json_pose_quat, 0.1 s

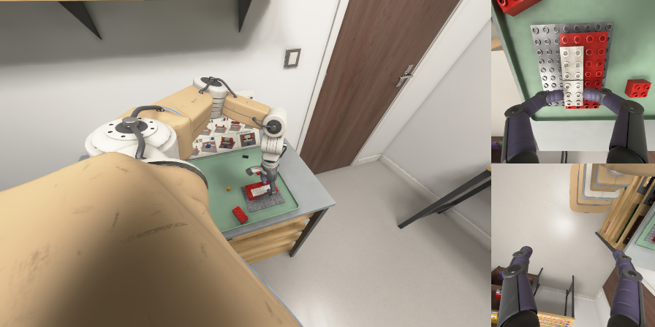R 282 -200 420, 0 0 -100, 0 100 0, 126, tips 0 -74 146, 0 74 147. L 348 363 50, 0 -2 -100, 25 97 -2, 27, tips 0 22 131, 0 -21 130. Base. Head 58 46. Camera 61 69 613, 37 59 -72, 84 -54 0
{"right": {"position": [0.282, -0.200, 0.420], "rotation": [0.001, 0.000, -1.000, 0.000], "gripper": 0.126, "thumb": [0.000, -0.074, 0.146], "index": [0.000, 0.074, 0.147]}, "left": {"position": [0.348, 0.363, 0.050], "rotation": [0.002, 0.128, 0.992, -0.008], "gripper": 0.027, "thumb": [0.000, 0.022, 0.131], "index": [0.000, -0.021, 0.130]}, "base": [0.000, 0.000, 0.000], "head": [1.006, 0.800]}

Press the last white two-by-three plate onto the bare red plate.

{"left": {"position": [0.351, 0.362, 0.054], "rotation": [0.001, 0.128, 0.992, 0.001], "thumb": [0.000, 0.021, 0.130], "index": [0.000, -0.021, 0.131]}}
